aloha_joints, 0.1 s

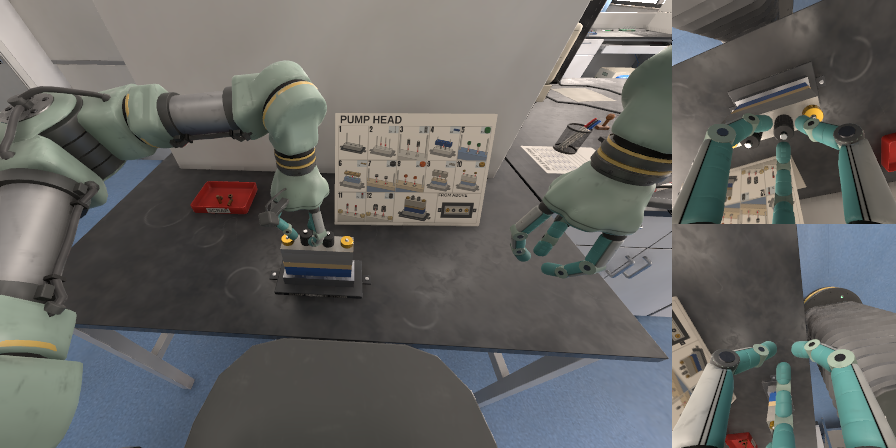R joints 111 62 -81 128 -114 133 60, 346 -290 1039, 0 0 -100, -77 64 0, 21, tips 0 -18 147, 16 10 146, -16 9 147. L joints 102 27 -86 112 -116 116 148, 428 80 982, 0 0 -100, -19 98 0, 31, tips 0 23 147, 21 -12 146, -20 -12 147. Torso joints 295. Base. Head 3 45. Camera 107 3 1332, 70 4 -71, 5 -100 0
[1.776, 0.467, -1.500, 1.946, -2.025, 2.030, 2.576, 0.22, 0.000, 0.023, 0.147, 0.021, -0.012, 0.146, -0.020, -0.012, 0.147, 1.937, 1.090, -1.422, 2.227, -1.993, 2.317, 1.054, 0.15, 0.000, -0.018, 0.147, 0.016, 0.010, 0.146, -0.016, 0.009, 0.147, 0.295, 0.000, 0.000, 0.000, 0.053, 0.785]

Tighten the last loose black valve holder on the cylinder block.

[1.780, 0.466, -1.506, 1.945, -2.019, 2.024, 2.532, 0.15, 0.000, 0.017, 0.147, 0.017, -0.010, 0.146, -0.016, -0.009, 0.147, 1.937, 1.090, -1.422, 2.227, -1.993, 2.317, 1.054, 0.15, 0.000, -0.018, 0.147, 0.016, 0.010, 0.146, -0.016, 0.008, 0.146, 0.295, 0.000, 0.000, 0.000, 0.053, 0.786]
